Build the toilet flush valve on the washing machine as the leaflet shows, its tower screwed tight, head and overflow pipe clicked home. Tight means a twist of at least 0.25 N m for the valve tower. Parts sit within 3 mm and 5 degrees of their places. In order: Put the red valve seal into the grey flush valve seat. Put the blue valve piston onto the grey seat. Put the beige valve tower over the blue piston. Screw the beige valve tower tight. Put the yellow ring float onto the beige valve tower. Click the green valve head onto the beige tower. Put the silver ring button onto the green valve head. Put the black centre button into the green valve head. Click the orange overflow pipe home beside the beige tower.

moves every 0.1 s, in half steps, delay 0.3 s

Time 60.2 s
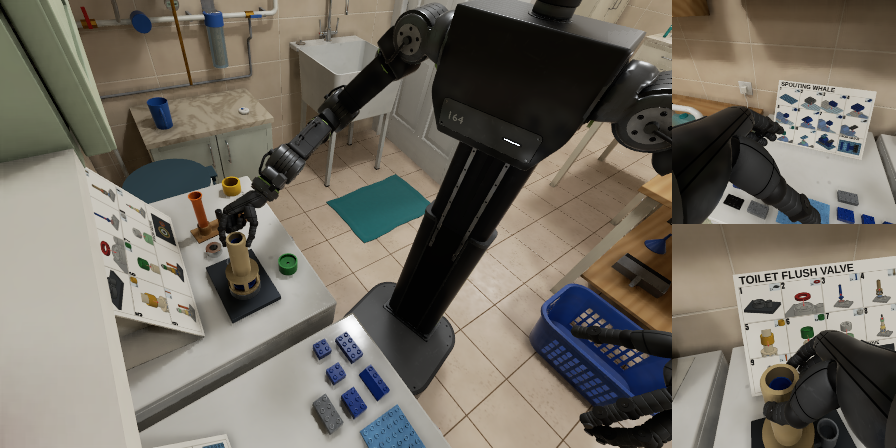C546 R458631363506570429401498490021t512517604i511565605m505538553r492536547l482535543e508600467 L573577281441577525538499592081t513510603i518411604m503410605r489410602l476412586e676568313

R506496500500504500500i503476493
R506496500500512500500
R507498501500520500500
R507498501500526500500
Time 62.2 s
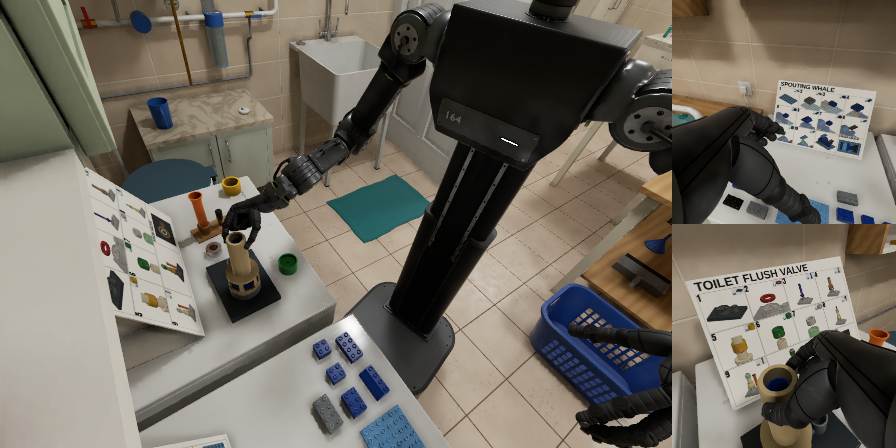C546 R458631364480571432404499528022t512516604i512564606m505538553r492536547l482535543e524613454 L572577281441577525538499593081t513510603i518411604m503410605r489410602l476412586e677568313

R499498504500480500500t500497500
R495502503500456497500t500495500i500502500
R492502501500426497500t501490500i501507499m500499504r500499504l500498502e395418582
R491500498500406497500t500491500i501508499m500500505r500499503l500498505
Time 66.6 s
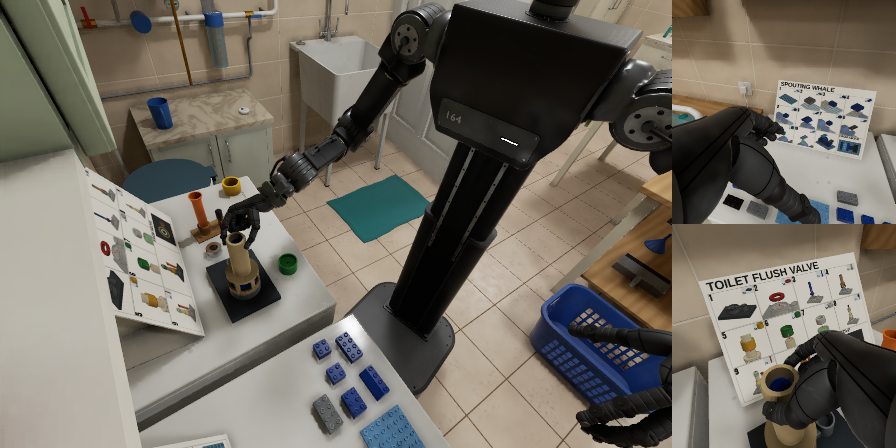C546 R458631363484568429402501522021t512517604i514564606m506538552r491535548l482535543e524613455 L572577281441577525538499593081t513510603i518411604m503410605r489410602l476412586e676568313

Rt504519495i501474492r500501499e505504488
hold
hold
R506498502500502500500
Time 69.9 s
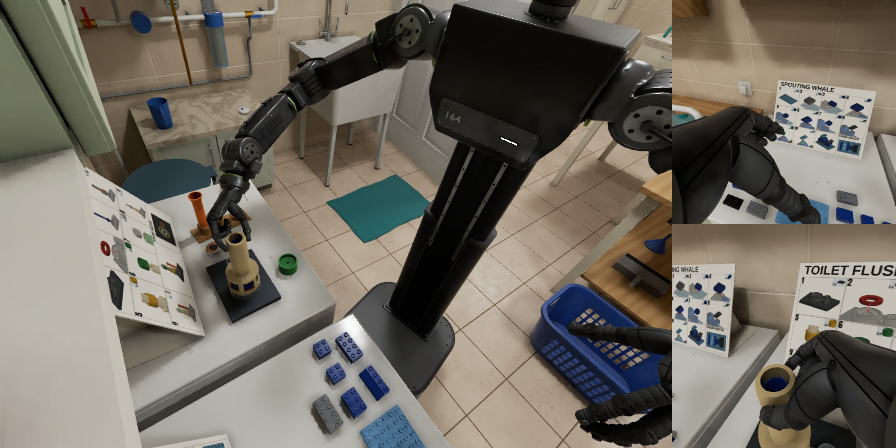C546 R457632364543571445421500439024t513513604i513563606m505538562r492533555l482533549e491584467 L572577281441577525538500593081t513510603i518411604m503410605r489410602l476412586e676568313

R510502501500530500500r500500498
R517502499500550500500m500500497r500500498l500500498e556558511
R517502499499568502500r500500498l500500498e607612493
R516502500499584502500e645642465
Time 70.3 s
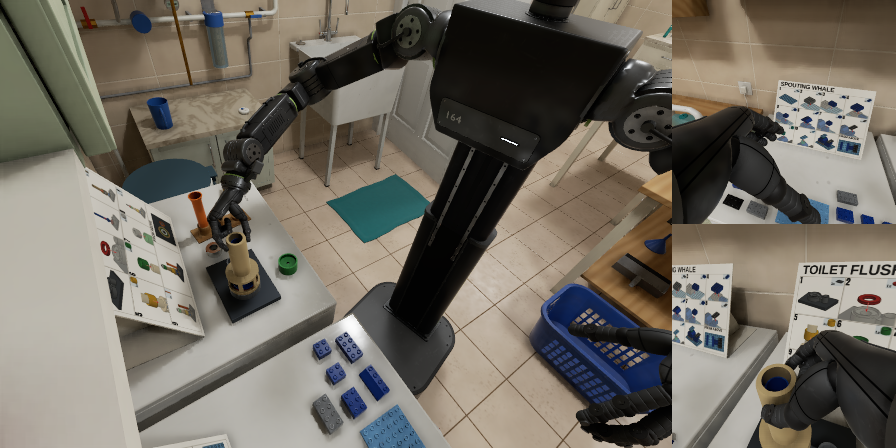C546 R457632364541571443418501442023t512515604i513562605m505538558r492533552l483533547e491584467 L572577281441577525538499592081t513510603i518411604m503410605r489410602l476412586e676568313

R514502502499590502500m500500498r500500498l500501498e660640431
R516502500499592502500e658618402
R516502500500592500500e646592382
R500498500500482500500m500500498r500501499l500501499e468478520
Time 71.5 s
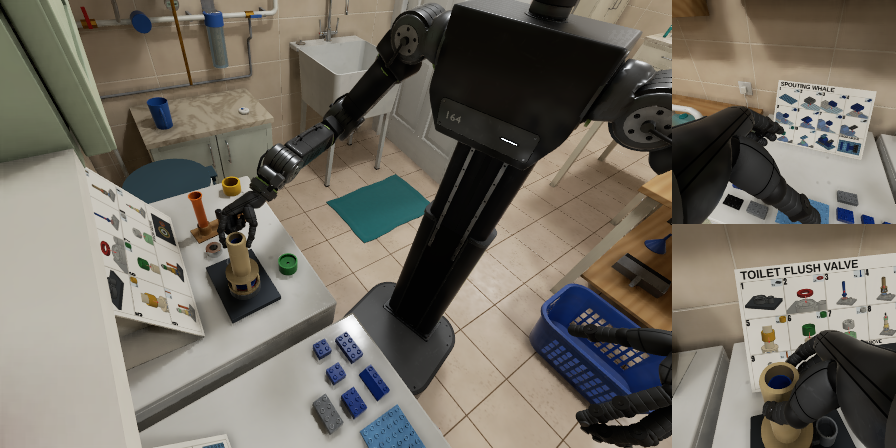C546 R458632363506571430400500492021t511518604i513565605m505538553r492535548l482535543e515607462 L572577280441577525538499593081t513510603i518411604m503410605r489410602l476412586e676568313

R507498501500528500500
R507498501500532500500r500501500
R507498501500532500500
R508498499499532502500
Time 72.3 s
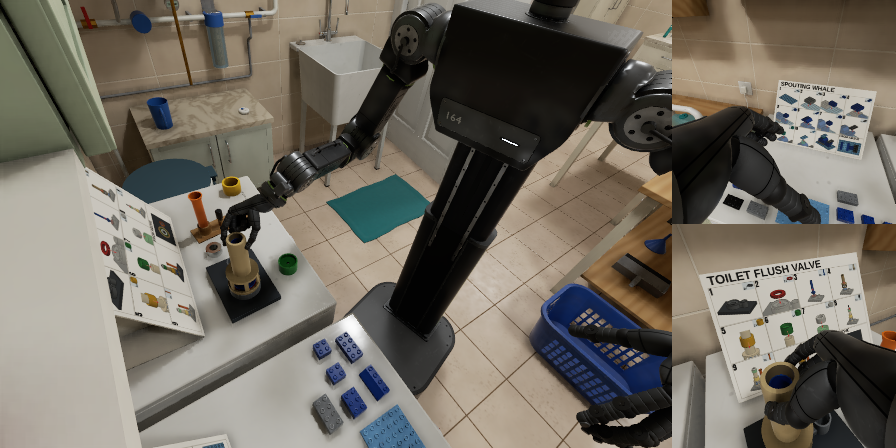C546 R458632363484571432403500523020t511519604i515565606m505538552r491536547l482535543e530616450 L572577281441577525538499593081t513510603i518411604m503410605r489410602l476412586e676568313

hold
hold
Rt504519495
hold
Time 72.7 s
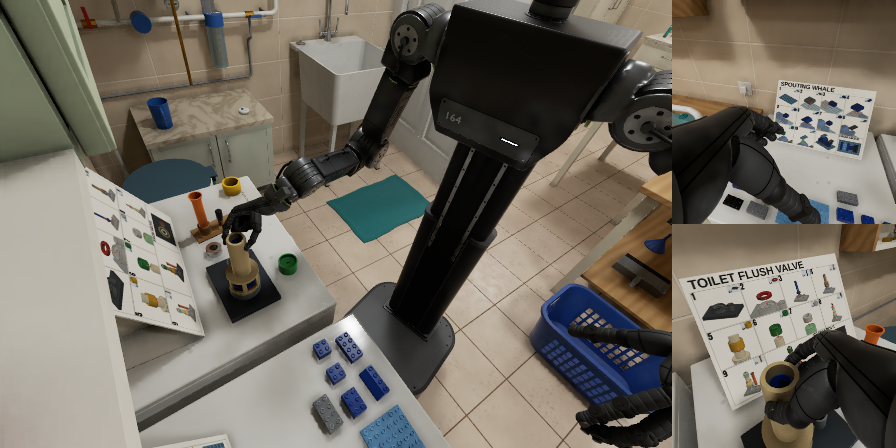C546 R458632363478571433405500532020t511519604i515566606m505538552r491536547l482535543e533617446 L572577281441577525538499592081t513510603i518411604m503410605r489410602l476412586e676568313

Rt502513497i500482496
R506496502t500503500i500496500
Rt499499500i500501500
Rt500498500
R503498503500494500500t500498500i501500500
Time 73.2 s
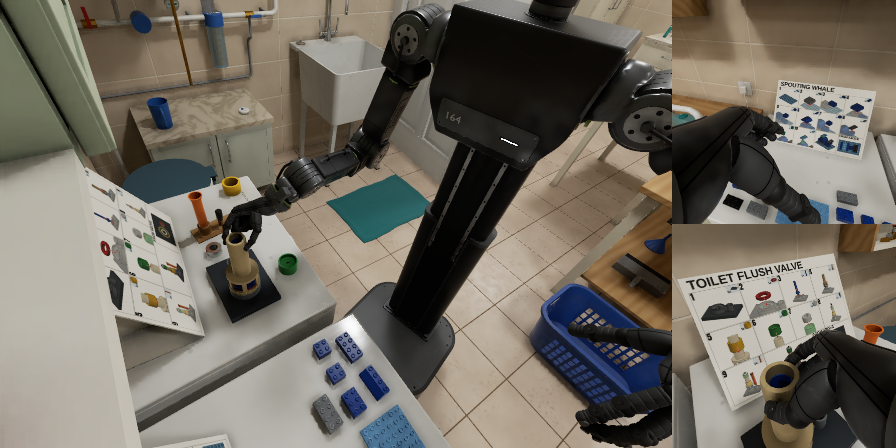C546 R458632363477571434405500533021t511519604i515566606m505538552r491536547l482535543e534617446 L572577281441577525538499592081t513510603i518411604m503410605r489410602l476412586e676568313

R497498503500474500500t500497500i501500500e462484542
R495500503500450500500t501490500i500504500m500500502r500500501l500500501
R490500502500424500500t501488500i498508499m500499506r500500503l500499503
R487498500500410500500r500499504l500499502e352400605
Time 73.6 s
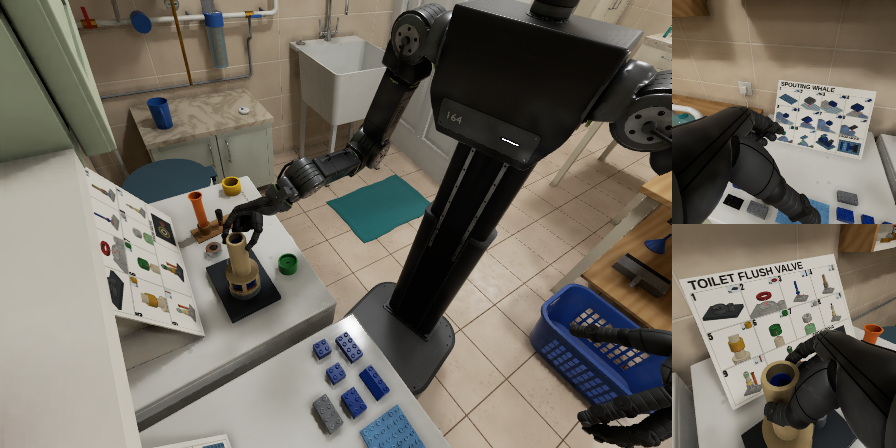C546 R459632363479571433405500530025t511517604i515570606m505538553r491536547l482535543e532617448 L573577281441577525538499592081t513510603i518411604m503410605r489410602l476412586e676568313

R487498497498408499500t501495500i498502499m500499509r500498506l501499504e337370588
R490498494498414499500i499497500m500500508l500500503
R490498494500424497500m500501509r500499503
R485500496501434498500m499502510l500500501e414412488
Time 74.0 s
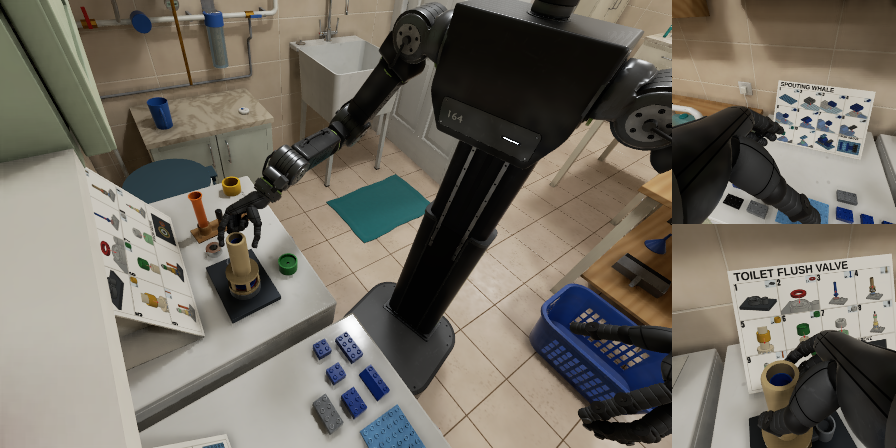C546 R459632364506572430400500491038t512506604i514577605m505537555r491536550l481534545e516607462 L573577282441577525538500592081t513510603i518411604m503410605r489410602l476412586e676568313

R488498495500452500500m499502510r500500501
Rm499502509l500500501
hold
hold
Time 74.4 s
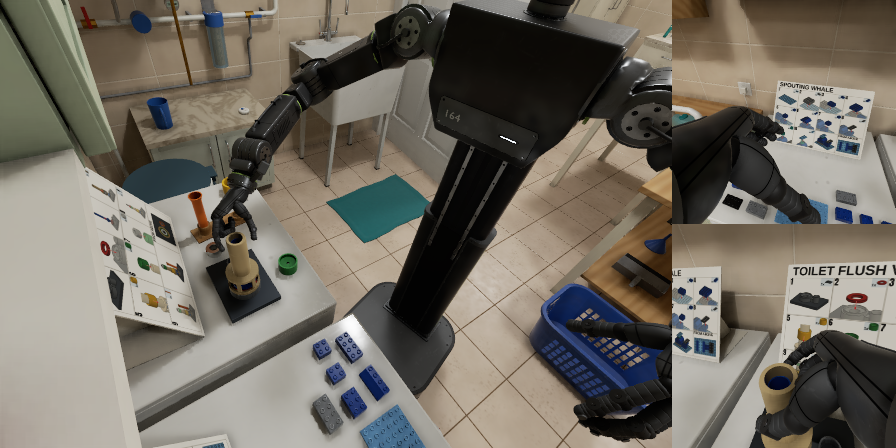C546 R457632364539571442417501444038t512504604i513574605m505536561r491534555l481534548e491584468 L572577282441577524538500593081t513510603i518411604m503410605r489410602l476412586e676568313

R508498496
Rt500502500i500499500m501500500l501499501
Rt500507500i500493500m501499496
R508502494t500512500i500488500
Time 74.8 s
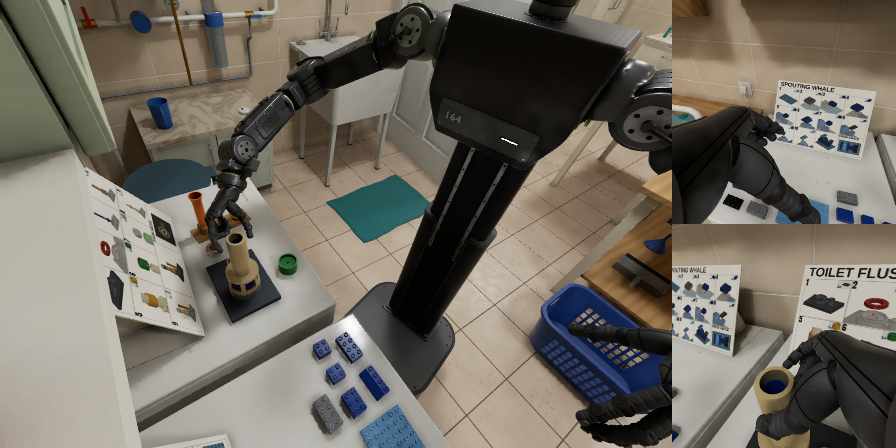C546 R456631364546571446424500435039t512504604i513574605m505537567r491534555l481534549e490583466 L572577281441577525538500593081t513510603i518411604m503410605r489410602l476412586e676568313

Rt500512500i500488500m500499497
Rt500501500i500495500
Rt501506499i501497499m500499498l500500499
Rt501515498i501488497m500500497r500500497l500500498
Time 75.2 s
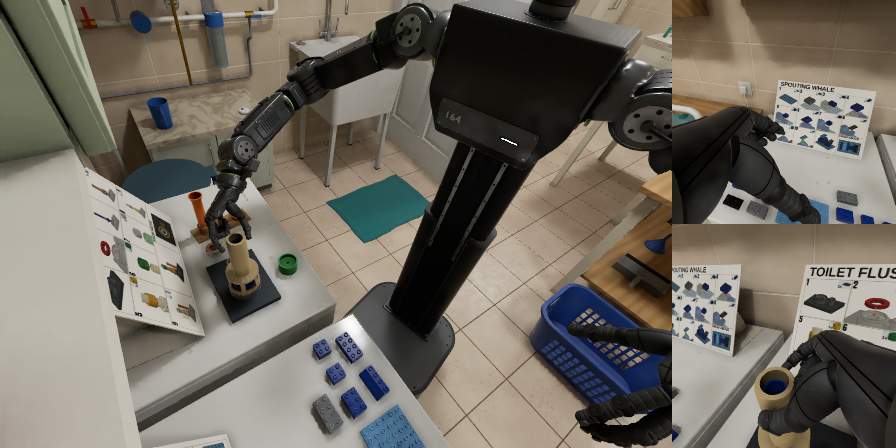C546 R456631363546571446424500435030t512510604i513568605m505537564r492534555l482533550e490584466 L572577281441577525538499593081t513510603i518411604m503410605r489410602l476412586e676568313

Rt502523495i502480494
Ri502481495m500500497l501500498
R504500501500514500500t502525494i503477494r500500498l501501498
R507502504501532498500m500500497r500500498
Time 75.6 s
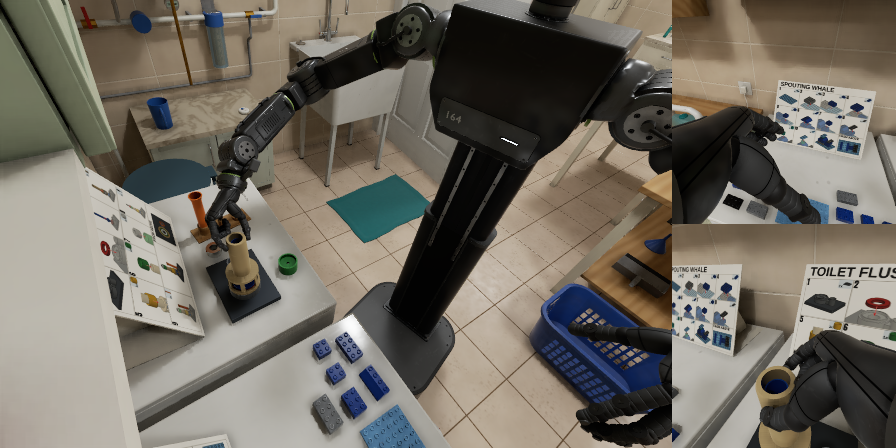C546 R457631363546571446424500435024t512513604i513562605m505537561r492534554l482533549e490584466 L572577281441577525538499593081t513510603i518411604m503410605r489410602l476412586e676568313

R513500500500550500500r500500498l500500498e534530521
R516500500499562502500m500500497r500500498l500500498e578582510
R513500500499572502500e614622489
R513502503499582502500t505521495m500500498r500501498l500500498
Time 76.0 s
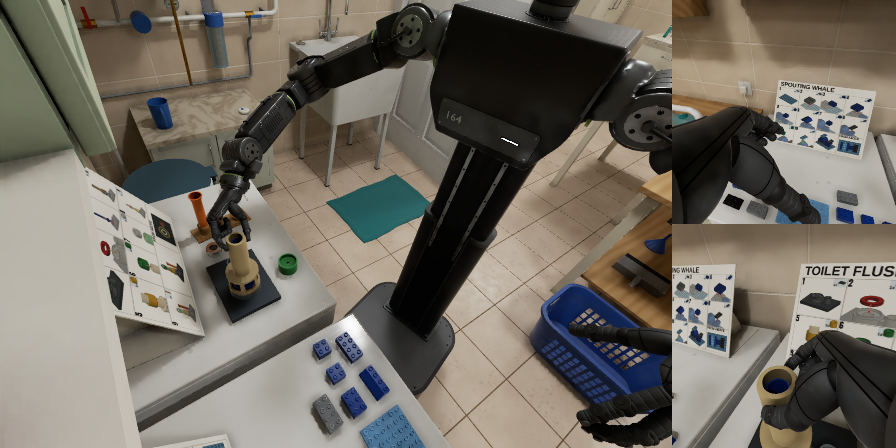C546 R457631363539571442417501445023t512515604i513562605m505537557r492534551l482534546e491584468 L572577281441577525538499592081t513510603i518411604m503410605r489410602l476412586e676568313

R513502503499588502500
R513502503500590500500
R503498500500488500500m500500499r500501499l500501499e478482510
hold
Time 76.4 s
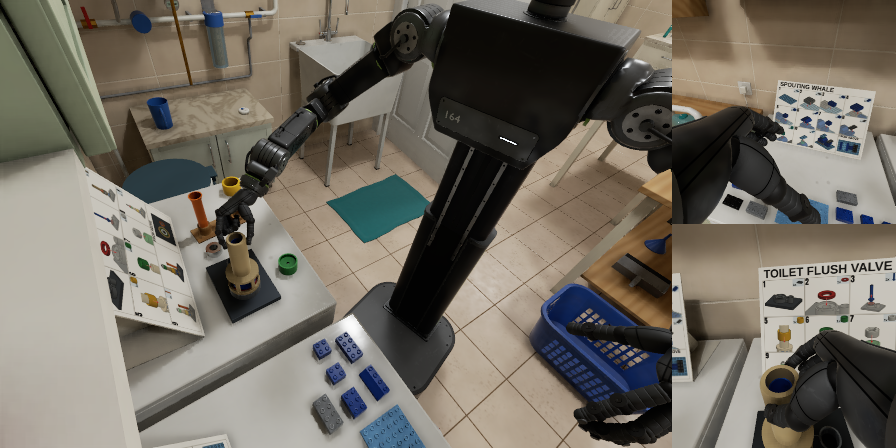C546 R458631363511571430401500485021t511517604i513564606m505538554r492534549l482534544e513606463 L572577281441577525538499592081t513510603i518411604m503410605r489410602l476412586e676568313

Rt504517496r500501499
hold
Rt502520495i503474492l500501500
hold
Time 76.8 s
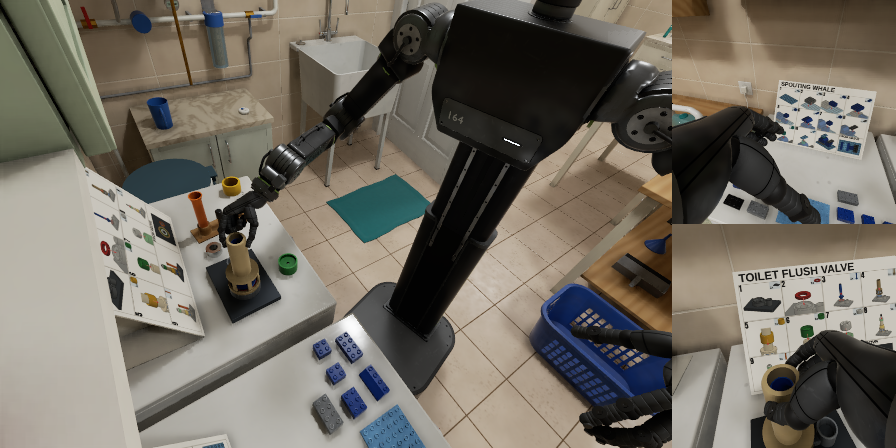C546 R458631363507571430400500490021t511518604i512565606m505538553r492535548l482534543e512605464 L573577281441577525538500592081t513510603i518411604m503410605r489410602l476412586e676568313

R506498500500506500500i503476493
R506498502500514500500
R509500502500522500500
R509500502500528500500
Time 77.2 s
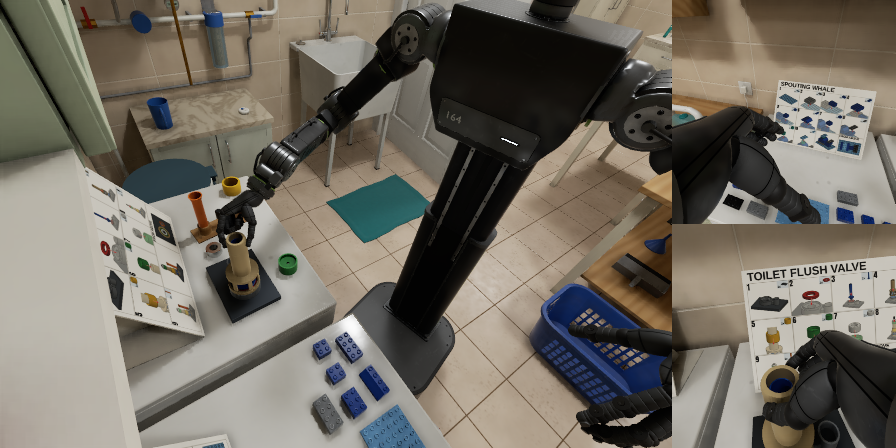C546 R458631363509571430401500487021t511517604i511563605m505538553r492536547l482535543e511603465 L572577281441577525538499593081t513510603i518411604m503410605r489410602l476412586e676568313

R509498502500530500500
R509498502500532500500
R509498502500532500500
R512498502500532500500
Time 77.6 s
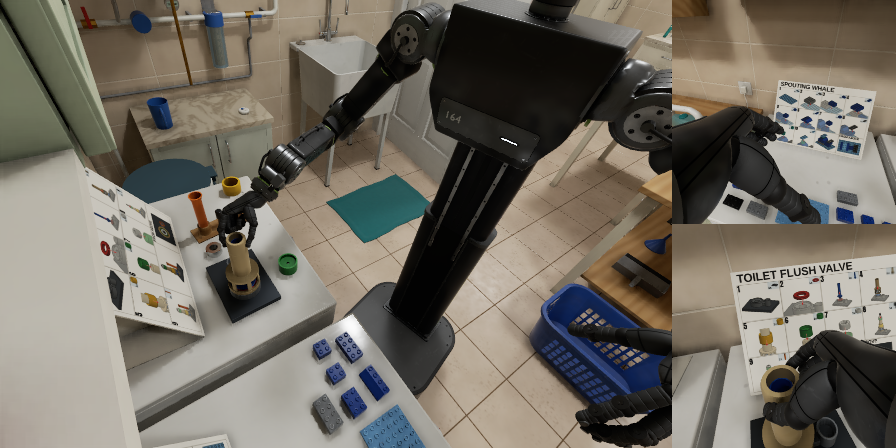C546 R458631363499571429400500501021t511517604i512564605m505538553r492536547l481535543e519609460 L572577281441577525538499593081t513510603i518411604m503410605r489410602l476412586e676568313

R512498502500528500500
R509498502500524500500
R509498502500516500500
hold
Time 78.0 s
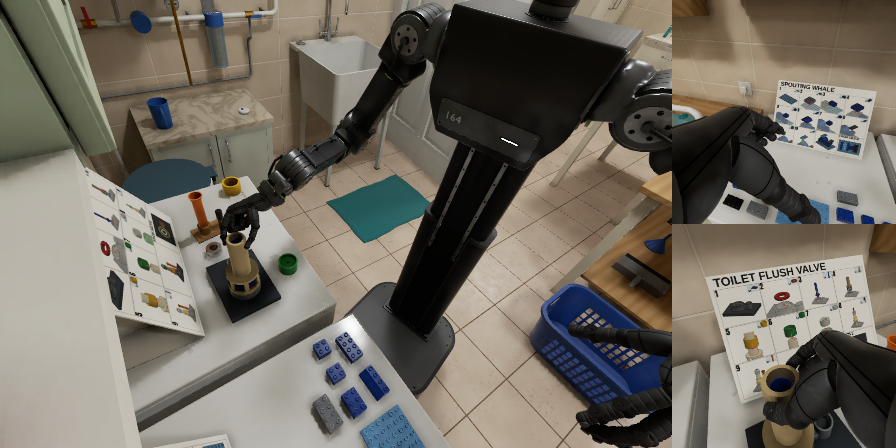C546 R458631363486571431402500520021t512518604i512565605m505538553r492536547l481535543e527615452 L572577281441577525538499593081t513510603i518411604m503410605r489410602l476412586e676568313

hold
Rt503517496i504474493
hold
hold
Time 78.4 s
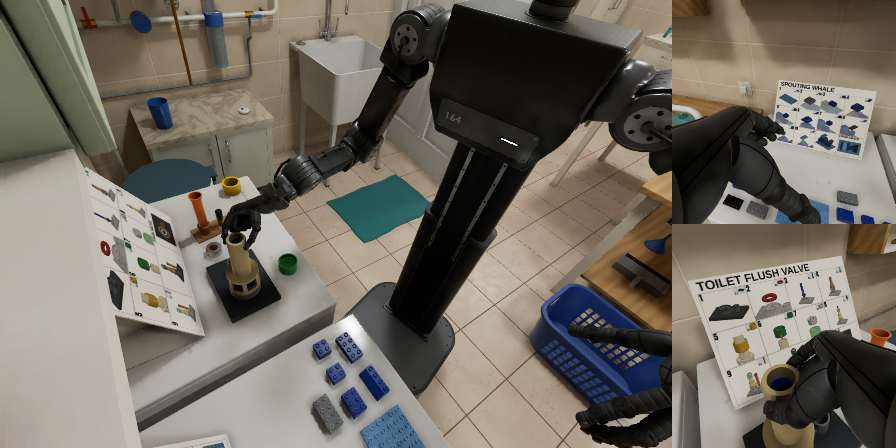C546 R458631363480571432404499528020t512518604i512565605m505538553r492536547l481535543e530616449 L572577281441577525538499592081t513510603i518411604m503410605r489410602l476412586e676568313

R506498502500508500500e502502491
R506498502500516500500
R507498501500524500500
R507498501500528500500
R508498499500532500500e518508457
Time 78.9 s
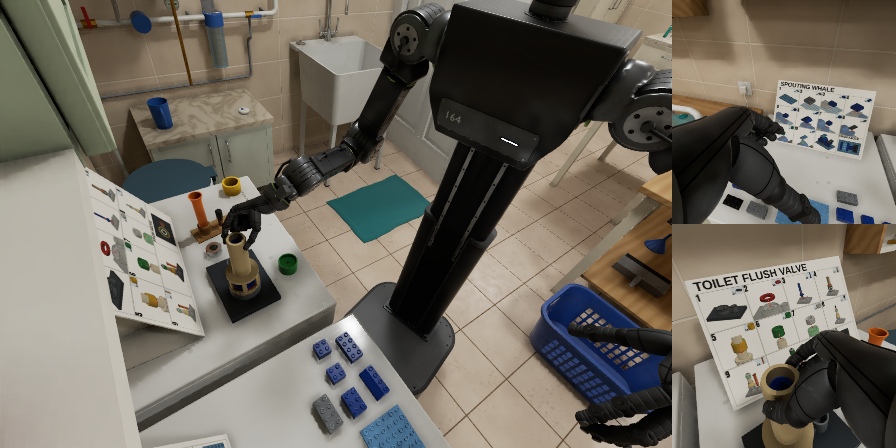C546 R458631363477571433405499532020t513518604i513565606m505538553r492536547l481535543e530616448 L572577281441577525538499592081t513510603i518411604m503410605r489410602l476412586e677568313

R508498499500532500500e505504463
R508498499500530500500
R507498501500526500500
hold
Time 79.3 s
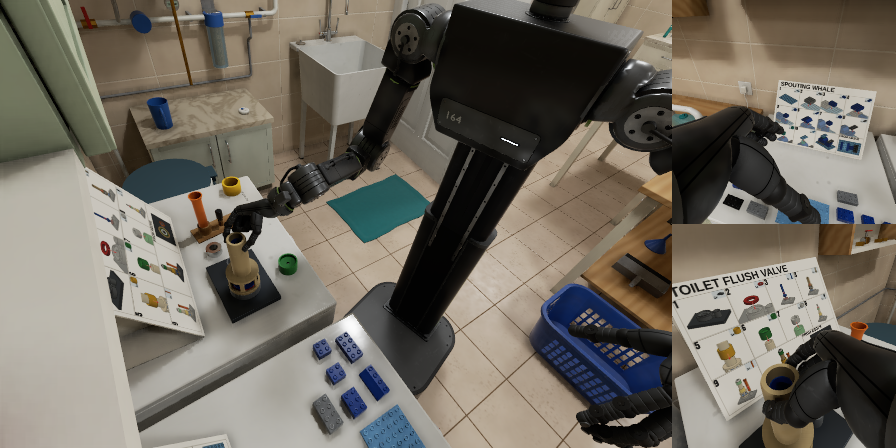C546 R458631363465571438413499549020t513519604i513565606m505538553r492536547l481535543e534618441 L572577281441577525538499593081t513510603i518411604m503410605r489410602l476412586e676568313

hold
hold
hold
R506496502t501509498i501486498
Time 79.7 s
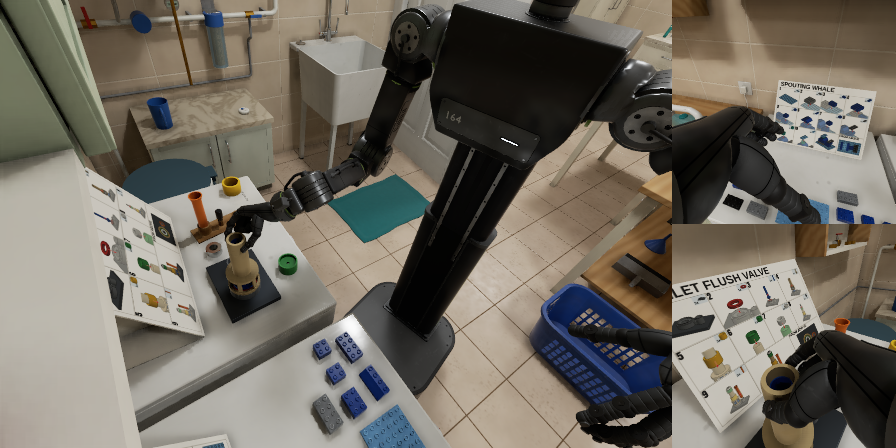C546 R458631363459571443418499558020t513518604i513565606m505538553r492536547l481535543e535618437 L572577281441577525538499592081t513510603i518411604m503410605r489410602l476412586e676568313

Rt500501500i500500501
Rt500499500i500501500
R505496504497498500500t500498500i500500499
R500500506491478505500t500497500i500500499e485496545
R495504509484454510500t500496500i500500499
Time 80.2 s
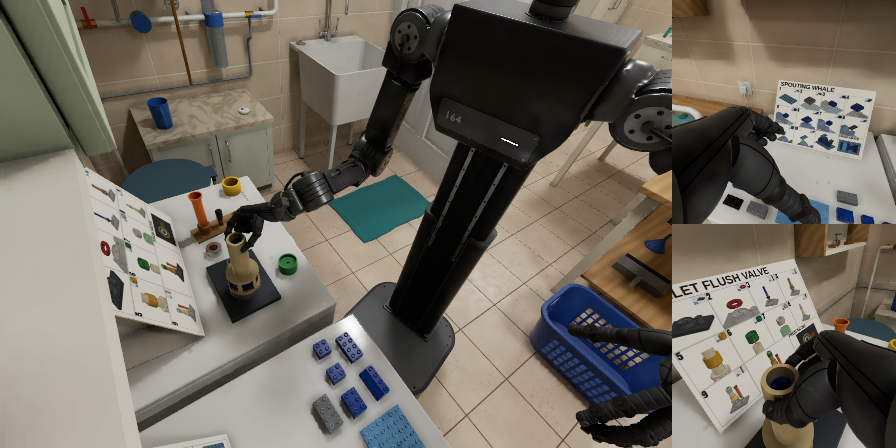C546 R458631363459571443418499558022t513518604i513568606m505538553r492536547l481535543e535618437 L572577281441577525538499592081t513510603i518411604m503410605r489410602l476412586e677568313

R491504511479428509500t500490500i500505500m500499503r500500501l501498502e435464631
R489502509481412505500t500489500i500508500m500497504r500497503l500499502e393432646
R486498504493402502500i500505500m500499507r500498505l500498505e343390634
R487496500507400501500i500499500m500500507r500499503l500500503e313348602
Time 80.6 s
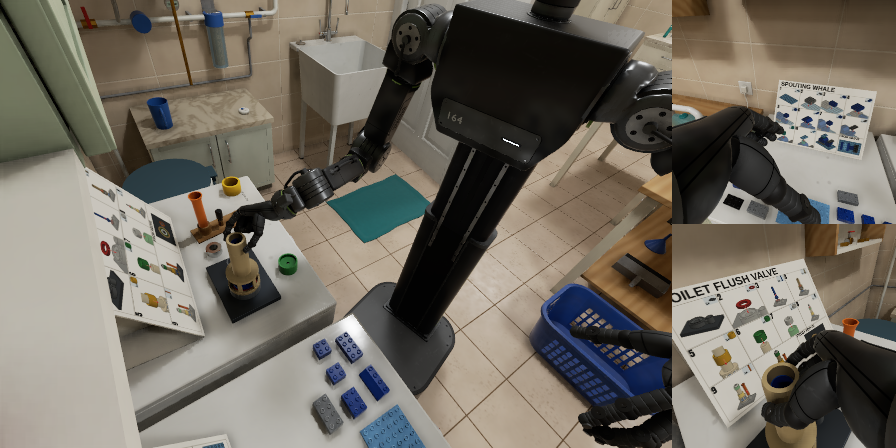C546 R459631363467566432410499543027t513514604i513570605m505538553r492536547l482535543e530616450 L573577280441577525538499592081t513510603i518411604m503410605r489410602l476412586e676568313

R487496497520410501500m500501507r500500502l500500502
R487496497524428502500m500501507r500500502l500500501
R488498498519456503500m499501507l500500501
Rm499502508r500500502l500500501
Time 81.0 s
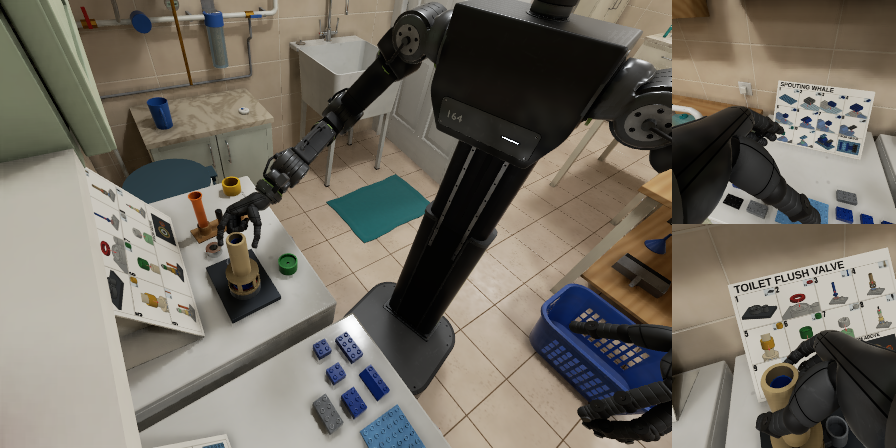C546 R459631363506563422400498491038t512505604i513576605m506535556r492534552l482533547e509601468 L573577282441577525538500592081t513510603i518411604m503410605r489410602l476412586e676568313

Rm499502508r500500502l501499502
Rm500503508
hold
Rt500503500i500497500m500502503
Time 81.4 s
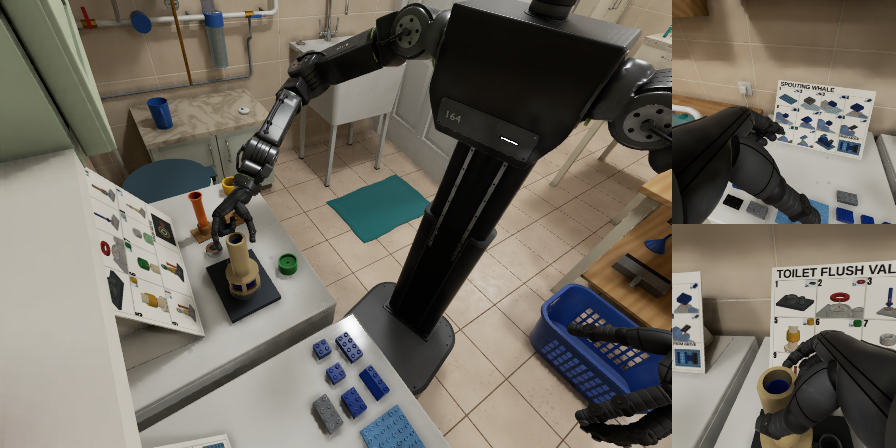C546 R457631363528571435408500460038t513504604i513574605m505535561r492534554l481534548e490580470 L572577281441577525538499593081t513510603i518411604m503410605r489410602l476412586e676568313

Rt500509500i500492500m500500499
Rt500512500i500488500
R503502497t500511500i500488500m500500499
Rt500500501i500499500
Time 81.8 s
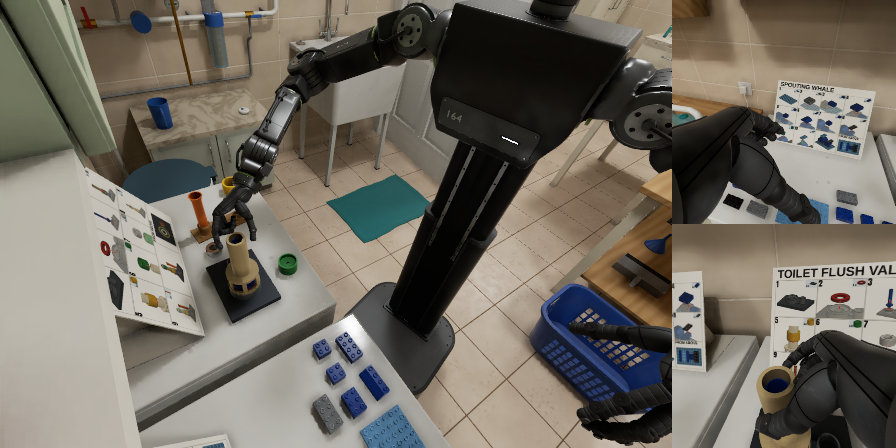C546 R457631364529571435409500459037t513505604i513573605m505537564r492534555l482533550e490580470 L573577281441577525538500592081t513510603i518411604m503410605r489410602l476412586e676568313

Rt501508499i501494499m500500499r500500499l500500499
Rt501517497i501485497m500500497r500500497l500500498
Rt502523494i502479494
R504500498500502500500m500500497r500500498l501500498
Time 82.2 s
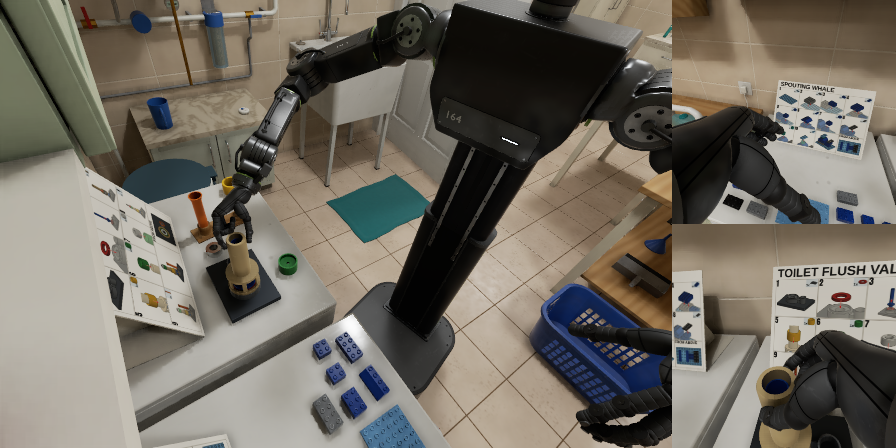C546 R457631364529571436409500459026t512512605i513564606m505537562r492534555l482533550e489580469 L572577281441577525538500593081t513510603i518411604m503410605r489410602l476412586e676568313

R506502500498516499500t502525494i503476493m500500497r500500498l501501498
R507502501496536499500t503525494r500500498
R510502501491556498500m500500498r500500498l500500498
R510502503488568498500m500500498r500500498l500500498
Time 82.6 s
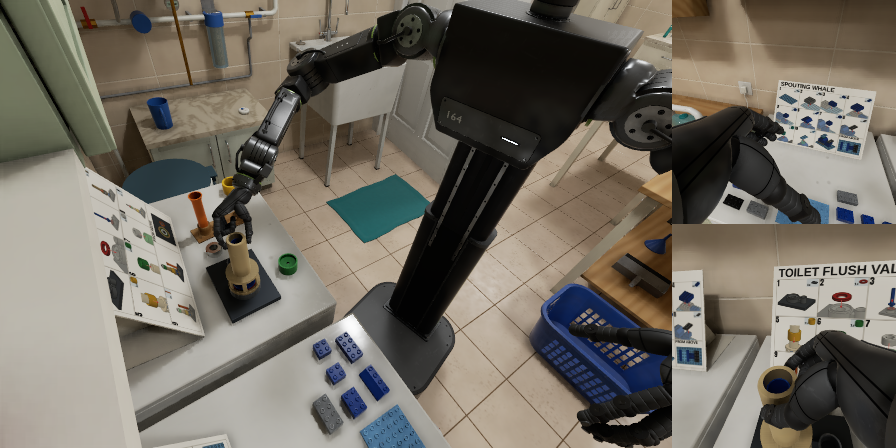C546 R457631363529571436409500459022t512515604i513562605m505537558r492534553l482533548e490580469 L572577281441577525538499593081t513510603i518411604m503410605r489410602l476412586e676568313

R507502504490560499500
R506502502493546502500m500500498r500501498l500501498
R501498498503482500500
hold
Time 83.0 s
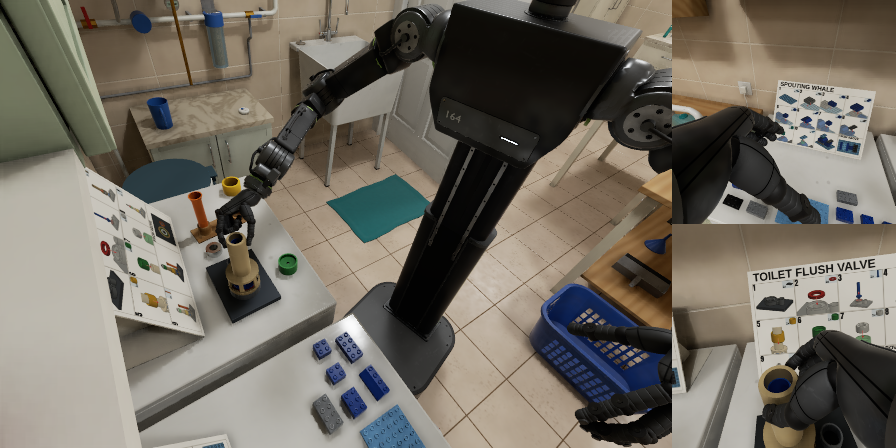C546 R458631364507567426400500491022t511516604i512563605m505537555r492534550l482533545e508600467 L572577281441577525538499592081t513510603i518411604m503410605r489410602l476412586e676568313

Rt504521495m500501499r499501499l500501499
R500498500500494500500t503522494i505473492
Re492492501
Rt501520495i503478494r500501499
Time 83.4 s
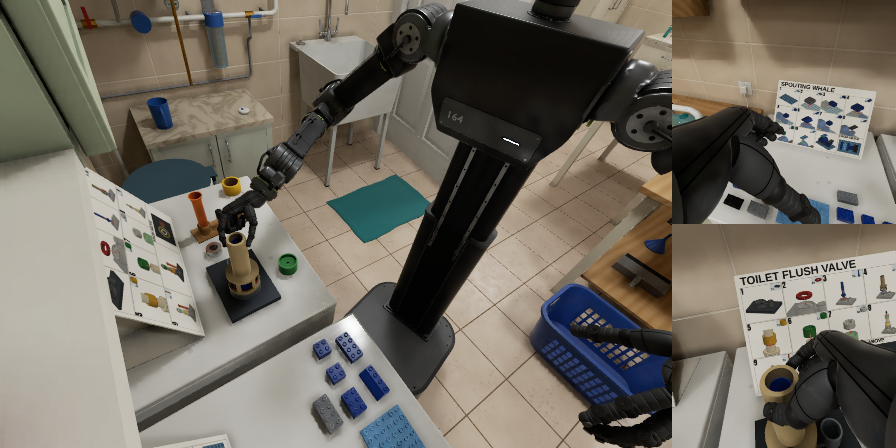C546 R458631363508568427401500490021t512517604i511564605m505537554r492534548l482534543e505598468 L573577281441577525538500592081t513510603i518411604m503410605r489410602l476412586e676568313

Ri502479494
R504498498500504500500t502523494i503476493
R506498500500510500500t502524494i503475493
R506498500500518500500
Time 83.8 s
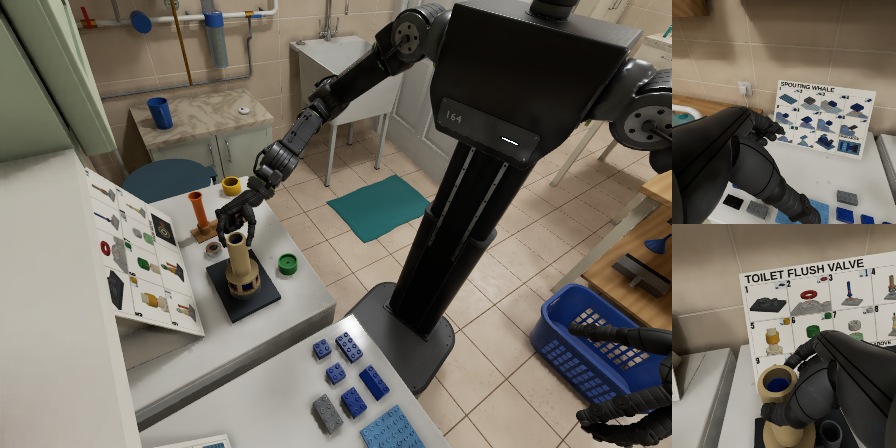C546 R457631364509568427401500487022t513515605i513563605m505538553r491535547l482535543e504596469 L572577281441577525538499592081t513510603i518411604m503410605r489410602l476412586e676568313

R506498500500524500500
R506498502500530500500
R506498502500532500500
R506500502500532500500
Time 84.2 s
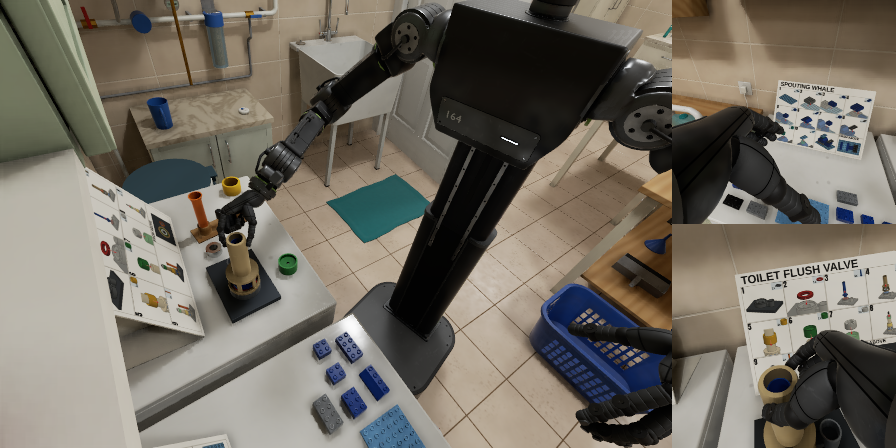C546 R458631363506568427400500493022t511516604i512563605m505538553r492536547l482535543e506598468 L572577281441577525538499593081t513510603i518411604m503410605r489410602l476412586e676568313

R506500502499532502500t506523494
R506500502499530502500e538532464
R505500504500528500500
R503498505500522500500
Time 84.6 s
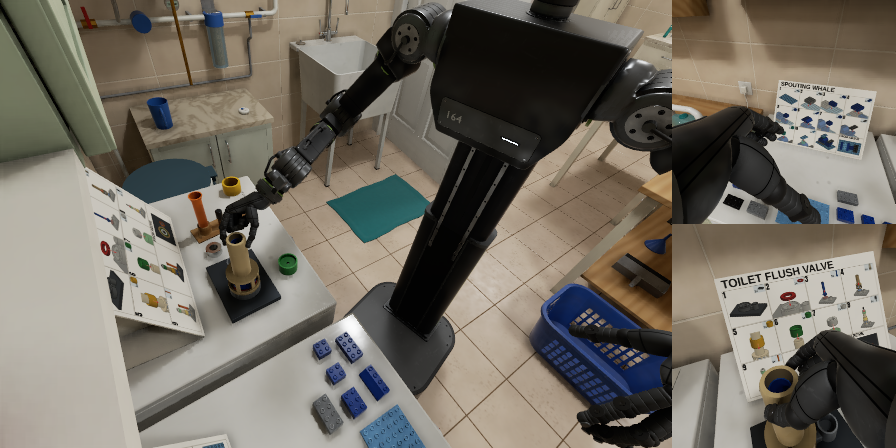C546 R458631363491568427401501513022t510516604i512564605m505538553r492536547l482535543e516607461 L572577281441577525538499593081t513510603i518411604m503410605r489410602l476412586e676568313

hold
hold
hold
R503498505500508500500
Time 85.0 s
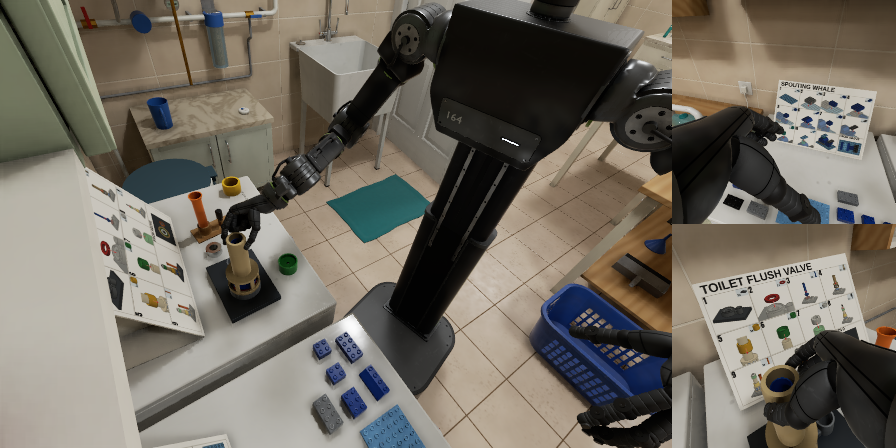C546 R458631363480568429404500527021t511517604i512564606m505538553r492536547l482535543e520611457 L572577280441577525538499593081t513510603i518411604m503410605r489410602l476412586e677568313

R503498505500514500500
R503498505500520500500
R503498503500524500500
R505498504500522500500t506521494
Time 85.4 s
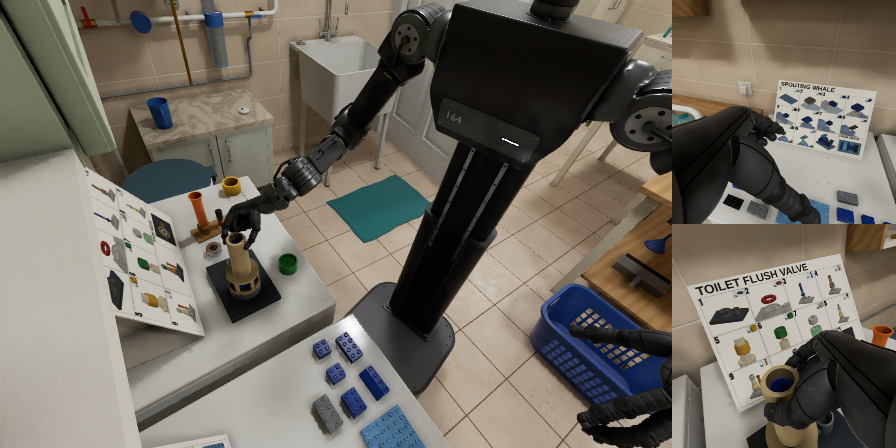C546 R458631363479567429404500529021t510517604i512564606m505538553r492536547l482535543e521612456 L572577280441577525538499593081t513510603i518411604m503410605r489410602l476412586e676568313

R503498505500520500500
R503498505500514500500
hold
Rt507521494
